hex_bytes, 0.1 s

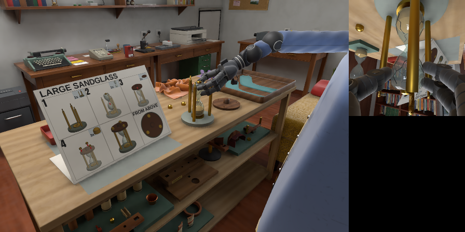R 114 332 970, -85 50 -18, 21 0 -98, 49, tips 0 -36 176, 15 35 178, -15 36 178. Base. Camera 493, 0 44 90, 100 1 0

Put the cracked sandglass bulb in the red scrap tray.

7E88027F2800800800C59800800800800800800800800800800800800
